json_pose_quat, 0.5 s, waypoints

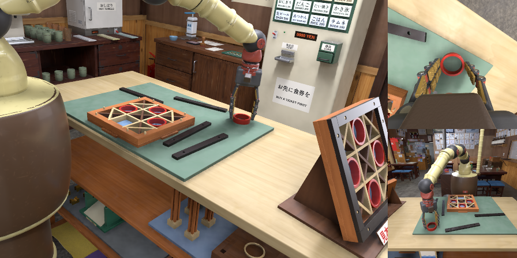R 792 -300 45, 0 0 -100, 51 -86 0, 68. Base. Camera -249 -889 507, 71 56 -42, 65 -76 8
{"arm": {"position": [0.792, -0.300, 0.045], "rotation": [0.002, -0.965, -0.262, 0.000], "gripper": 0.068}, "base": [0.000, 0.000, 0.000]}

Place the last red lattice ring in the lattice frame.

{"arm": {"position": [0.780, -0.293, 0.088], "rotation": [0.003, -0.965, -0.263, -0.001], "gripper": 0.060}}
